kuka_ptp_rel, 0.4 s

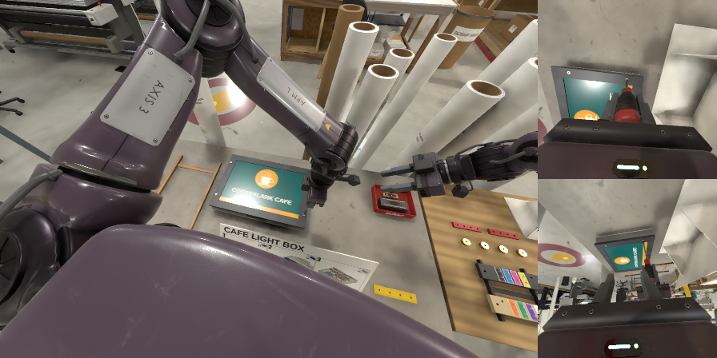R joints 82 58 -86 87 -66 37 31, 517 -187 1175, -6 71 -71, -100 -8 1, 47. L joints 113 2 -130 102 -48 15 -73, 422 -3 1081, 0 0 -100, -98 -18 0, 30. Torso joints 934. Base. Head 23 57. Camera 122 24 1631, 49 21 -84, 39 -92 0

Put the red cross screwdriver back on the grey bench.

L: PTP_REL {A1 0.19, A2 0.08, A3 0.20, A4 0.11, A5 -0.18, A6 0.14, A7 0.28}
L: GRIP(0.5)
